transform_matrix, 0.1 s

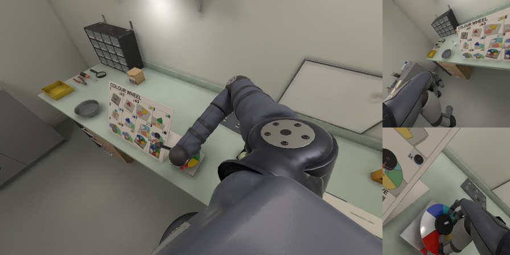R 344 -275 59, 0 0 -100, 37 -93 0, 36, tips 14 13 114, 15 83 115, 7 45 63, -10 43 56, -22 42 51. L 511 221 337, 0 0 -100, -92 39 0, 31, tips 16 -15 107, 16 -79 108, 6 -44 74, -10 -40 66, -21 -39 59. Head -45 52. Camera 103 -53 702, 44 -43 -79, -71 -71 0
right matrix: 0.931 0.365 0.000 0.344 0.365 -0.931 0.001 -0.275 0.000 -0.001 -1.000 0.059; gripper: 0.036; thumb: 0.014 0.013 0.114; index: 0.015 0.083 0.115; middle: 0.007 0.045 0.063; ring: -0.010 0.043 0.056; little: -0.022 0.042 0.051
left matrix: -0.388 -0.922 -0.003 0.511 -0.922 0.388 0.000 0.221 0.001 0.002 -1.000 0.337; gripper: 0.031; thumb: 0.016 -0.015 0.107; index: 0.016 -0.079 0.108; middle: 0.006 -0.044 0.074; ring: -0.010 -0.040 0.066; little: -0.021 -0.039 0.059
head: -0.785 0.908

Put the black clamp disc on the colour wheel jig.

right matrix: 0.931 0.365 0.001 0.344 0.365 -0.931 0.001 -0.275 0.001 0.000 -1.000 0.069; gripper: 0.037; thumb: 0.015 0.012 0.114; middle: 0.007 0.044 0.065; ring: -0.010 0.042 0.057; little: -0.021 0.041 0.052
left matrix: -0.389 -0.921 -0.003 0.511 -0.921 0.389 0.000 0.220 0.001 0.002 -1.000 0.337; gripper: 0.032; index: 0.015 -0.079 0.108; ring: -0.010 -0.041 0.066
